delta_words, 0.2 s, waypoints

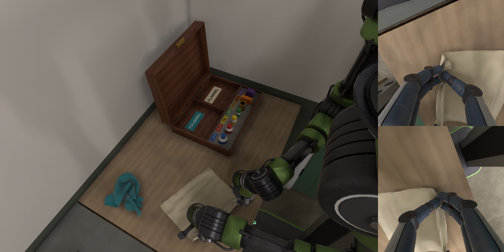R 158 933 380, 2 100 -3, 63 -3 -78, 0, tips 0 -9 146, 12 3 147, -12 4 148. L 10 932 264, 4 100 -6, -59 7 80, 0, tips 0 8 146, 12 -5 148, -12 -5 147. Base. Camera 983, -3 79 61, 100 3 0

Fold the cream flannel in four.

R right 4 down 2 near 5 tipaway 0t500509496i500492497m500491496 L right 5 down 2 near 6 tipaway 0t500490496i500510496m500508497 B500500500
